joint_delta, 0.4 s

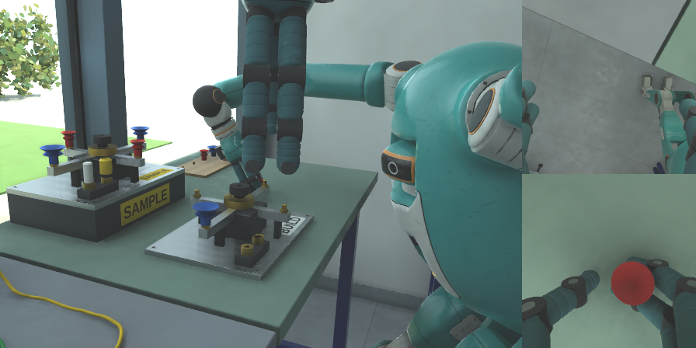R joints 103 61 -78 95 113 -102 -26, 422 -193 841, -51 -8 -86, 6 99 -13, 16, tips 0 -17 145, 12 23 148, -12 9 144. L joints 45 129 -9 95 128 -97 101, 392 465 1088, 0 0 -100, 0 -100 0, 126, tips 0 75 145, 12 -74 147, -12 -74 147. Torso joints 387. Base. Camera 390 827 1150, 3 -96 -26, -100 -4 3

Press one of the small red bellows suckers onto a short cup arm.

R497500499501498502499514t500493500i500464480m500558501 L498500502499500500500500
